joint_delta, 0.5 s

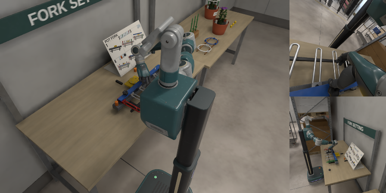R joints 76 74 -95 94 114 -94 -127, 367 -354 110, 0 -1 -100, -81 59 -1, 57, tips 22 10 124, 24 83 126, 6 82 126, -10 40 66, -21 39 59. Torso joints 778. Base. Camera -218 601 1074, 38 -61 -70, -85 -53 0

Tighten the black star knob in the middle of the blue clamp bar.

R499447511436504483488497t488502499m500500500r500500500l500500500 B500500501
